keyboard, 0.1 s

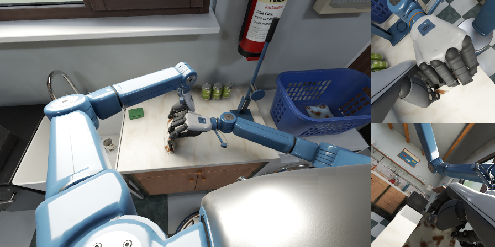R -58 725 425, -80 60 -7, -60 -80 -6, 0, tips 21 55 177, 31 77 178, 5 75 178, -18 71 173, -39 73 155. L -67 728 544, -66 75 -5, -75 -66 -6, 0, tips 22 -52 177, 32 -74 179, 5 -72 179, -18 -70 173, -39 -73 155. Camera 1791, 0 82 57, 100 0 0

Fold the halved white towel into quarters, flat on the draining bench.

R> a15 r8 s2 k1 j2 L> a17 r8 s1 j3 x1
